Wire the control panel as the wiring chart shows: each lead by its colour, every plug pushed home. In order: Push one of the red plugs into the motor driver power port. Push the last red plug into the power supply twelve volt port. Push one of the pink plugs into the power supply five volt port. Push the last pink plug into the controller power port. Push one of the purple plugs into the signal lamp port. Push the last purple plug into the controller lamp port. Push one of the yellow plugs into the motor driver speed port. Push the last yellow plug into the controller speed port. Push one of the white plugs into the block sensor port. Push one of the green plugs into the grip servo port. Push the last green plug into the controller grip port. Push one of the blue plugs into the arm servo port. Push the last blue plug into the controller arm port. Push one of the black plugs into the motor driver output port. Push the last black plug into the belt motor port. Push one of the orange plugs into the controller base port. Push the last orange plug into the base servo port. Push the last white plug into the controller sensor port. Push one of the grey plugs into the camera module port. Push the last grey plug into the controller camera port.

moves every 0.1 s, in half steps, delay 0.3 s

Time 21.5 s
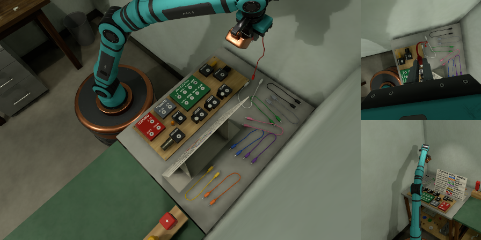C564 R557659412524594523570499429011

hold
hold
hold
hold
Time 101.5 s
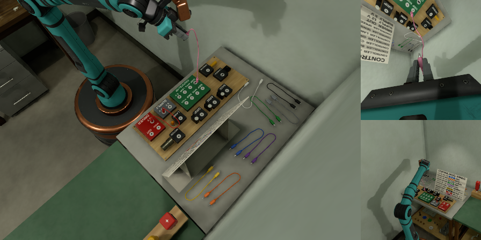C564 R494657415564576511483500599011

R502526511
R500526510
R502526511
R500528512
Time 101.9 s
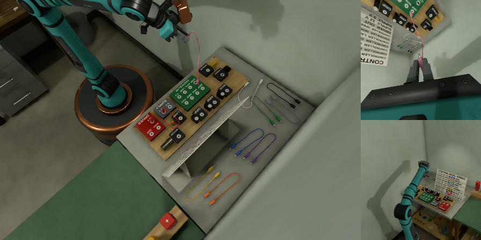C564 R495662416564576511483500599011

R502528511
R500526510
R500526510
R500526510
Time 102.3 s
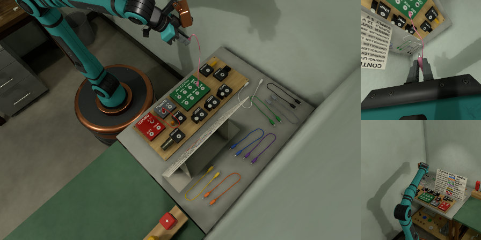C564 R495667418564576511483500599011

R500526510
R499526508
R497526506500502500500
R492526501500504502500
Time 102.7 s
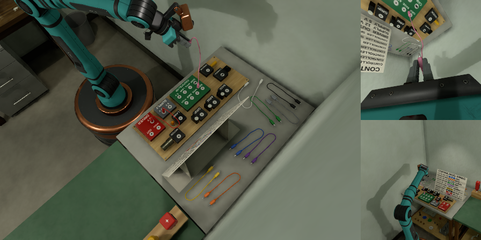C564 R496672420564576511483500599011

R487530496501508506500
R483530491501510508500
R480530485500516510500
R476532481500520512500
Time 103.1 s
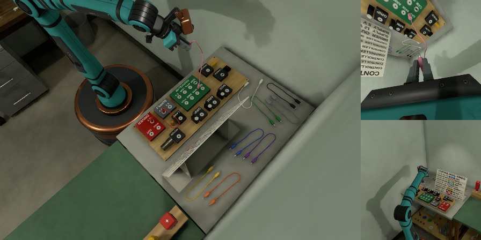C564 R496677420564576511484500599011

R474530479501524514500
R471530480499526516500
R473532479499528516500
R472532478498528516500
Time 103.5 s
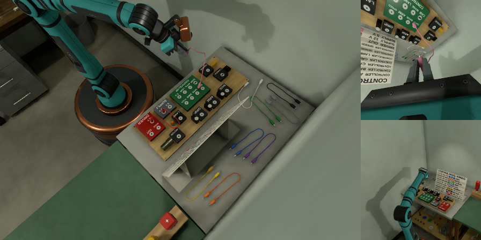C564 R492684417559581505495498600011

R473532477497528516500
R472532479495528515500
R473532480496530513500
R472530479494530513500
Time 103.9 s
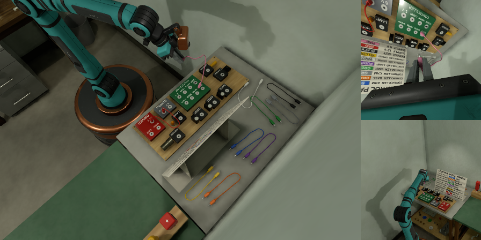C564 R487690413551586495512498599011

R472530478493530512500
R473528479493528510500
R481518488494520506500
hold
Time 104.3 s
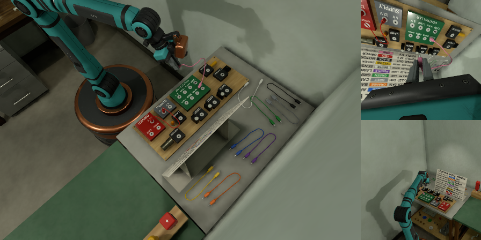C564 R483696409541590484530503595011

hold
R498498501
hold
R497500499
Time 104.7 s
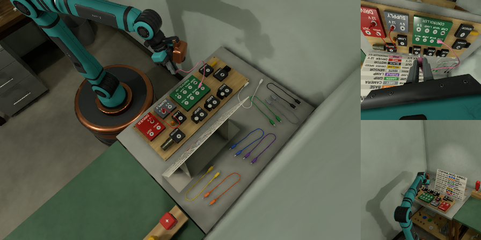C564 R480700407535591477541507591011

R490510491497510503500
R480520485494520505500
R476530482490528507500
R475532481487530505500
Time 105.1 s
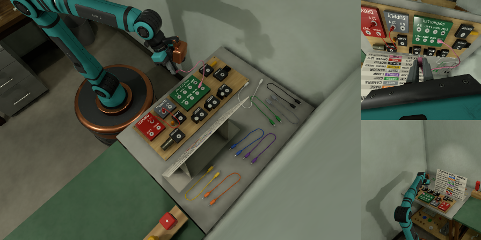C564 R480700407535591477541507591011

R477534483486530503500
R478534483485528502500
R480534485484528502500
R481536482483528501500
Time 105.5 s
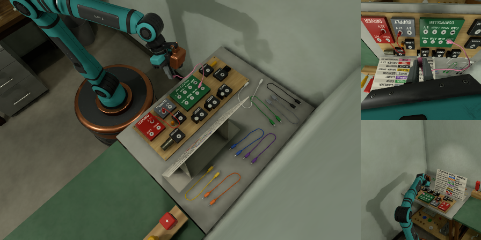C564 R476706403527590466555514582011

R481536484483526499500
R482536484482526498500
R481534485480524495500
R482534484478524494500
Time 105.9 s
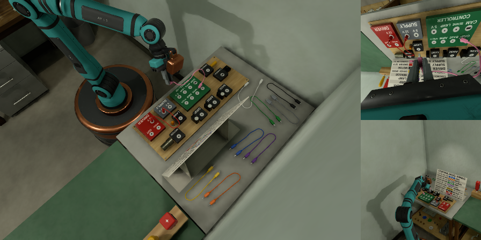C564 R473711401520587455567521571011

R483534486479522491500
R483532485478520489500
R485532486477518487500
R485532486476516486500
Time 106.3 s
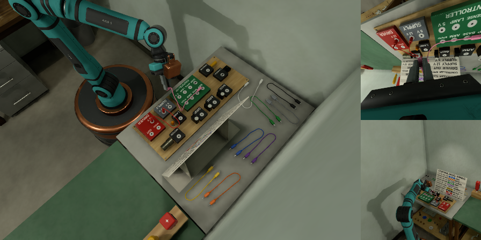C564 R470719397514579440579528555011

R491530488477514483500
R492526489478512482500
R495522491479510479500
R499520493479508478500
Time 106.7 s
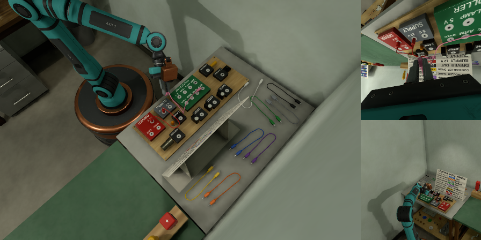C564 R468725395512570430586528543011

R500520494480504475500
R502520494481502476500
R502520494481498475500
R506518496483496473500
